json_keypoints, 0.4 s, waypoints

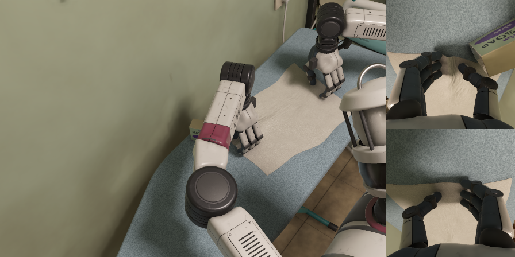R 562 -437 897, -1 0 -100, -97 22 1, 37, tips 0 -27 144, 23 28 146, 0 27 146, -23 28 146. L 634 -128 897, -1 1 -100, 97 -23 -1, 32, tips 0 24 144, 23 -25 146, 0 -26 146, -23 -25 146. Camera 191 434 1796, 49 -43 -76, -75 -65 -11
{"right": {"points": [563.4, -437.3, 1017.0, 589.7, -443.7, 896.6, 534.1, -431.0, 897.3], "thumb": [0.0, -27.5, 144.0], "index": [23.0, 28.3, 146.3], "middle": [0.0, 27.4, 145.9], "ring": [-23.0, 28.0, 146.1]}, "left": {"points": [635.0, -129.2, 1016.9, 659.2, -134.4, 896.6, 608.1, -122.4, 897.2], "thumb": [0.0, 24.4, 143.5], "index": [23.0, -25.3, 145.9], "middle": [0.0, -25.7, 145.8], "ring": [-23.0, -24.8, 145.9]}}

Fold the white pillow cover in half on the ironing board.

{"right": {"points": [559.8, -436.8, 1015.3, 579.4, -441.7, 895.1, 537.1, -432.0, 895.6], "thumb": [0.0, -18.2, 143.2], "index": [23.0, 21.4, 146.0], "middle": [0.0, 21.9, 145.9], "ring": [-23.0, 21.6, 145.9]}, "left": {"points": [631.7, -128.0, 1015.8, 649.7, -131.8, 895.6, 610.9, -122.7, 896.1], "thumb": [0.0, 18.0, 142.8], "index": [23.0, -19.4, 145.9], "middle": [0.0, -20.4, 145.8], "ring": [-23.0, -19.8, 145.9]}}
